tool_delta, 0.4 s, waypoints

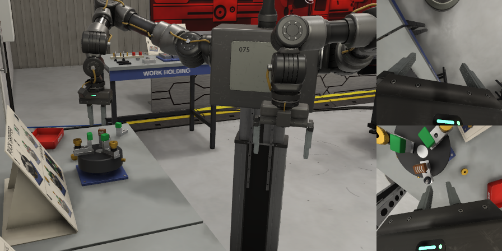R -327 485 1430, 0 100 0, -100 0 8, 33. L 234 395 952, 0 100 0, 97 0 -25, 110. Base. Camera 651, 0 33 94, 100 -1 0

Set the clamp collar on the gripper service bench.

R508466527500500507500 L500500500 B500500500
